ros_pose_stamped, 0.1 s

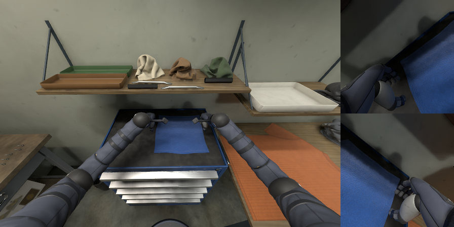R 620 -204 1002, 14 0 -99, 99 0 14, 42, tips 15 19 124, 21 75 125, 4 75 125, -12 76 122, -27 78 109. L 617 112 1004, 14 0 -99, -99 0 -14, 42, tips 15 -19 124, 21 -75 125, 4 -75 125, -12 -76 122, -28 -78 109. Base. Head 0 41. Camera 135 0 1534, 75 0 -66, 0 -100 0
right_pose: {position: {x: 0.6196, y: -0.2040, z: 1.0022}, orientation: {x: 0.705, y: 0.706, z: 0.048, w: 0.050}}
right_gripper: {position: 0.0415}
right_thumb: {thumb_x: 0.0148, thumb_y: 0.0186, thumb_z: 0.1244}
right_index: {index_x: 0.0210, index_y: 0.0750, index_z: 0.1253}
right_middle: {middle_x: 0.0041, middle_y: 0.0754, middle_z: 0.1251}
right_ring: {ring_x: -0.0124, ring_y: 0.0759, ring_z: 0.1218}
right_little: {little_x: -0.0274, little_y: 0.0780, little_z: 0.1089}
left_pose: {position: {x: 0.6171, y: 0.1116, z: 1.0043}, orientation: {x: -0.705, y: 0.706, z: -0.048, w: 0.051}}
left_gripper: {position: 0.0418}
left_thumb: {thumb_x: 0.0153, thumb_y: -0.0185, thumb_z: 0.1240}
left_index: {index_x: 0.0209, index_y: -0.0752, index_z: 0.1253}
left_middle: {middle_x: 0.0041, middle_y: -0.0755, middle_z: 0.1251}
left_ring: {ring_x: -0.0124, ring_y: -0.0757, ring_z: 0.1217}
left_little: {little_x: -0.0277, little_y: -0.0778, little_z: 0.1090}
base: {forward: 0.0000, left: 0.0000, turn_left: 0.000}
head: {pan: 0.001, tilt: 0.722}

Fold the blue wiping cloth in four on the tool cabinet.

right_pose: {position: {x: 0.6568, y: -0.2000, z: 0.9980}, orientation: {x: 0.705, y: 0.706, z: 0.048, w: 0.051}}
right_gripper: {position: 0.0417}
right_thumb: {thumb_x: 0.0146, thumb_y: 0.0182, thumb_z: 0.1240}
right_index: {index_x: 0.0209, index_y: 0.0750, index_z: 0.1252}
right_ring: {ring_x: -0.0124, ring_y: 0.0764, ring_z: 0.1217}
right_little: {little_x: -0.0274, little_y: 0.0778, little_z: 0.1089}
left_pose: {position: {x: 0.6533, y: 0.0936, z: 0.9981}, orientation: {x: -0.705, y: 0.706, z: -0.048, w: 0.051}}
left_gripper: {position: 0.0420}
left_thumb: {thumb_x: 0.0154, thumb_y: -0.0182, thumb_z: 0.1240}
left_index: {index_x: 0.0209, index_y: -0.0753, index_z: 0.1253}
left_ring: {ring_x: -0.0124, ring_y: -0.0760, ring_z: 0.1216}
left_little: {little_x: -0.0276, little_y: -0.0777, little_z: 0.1090}
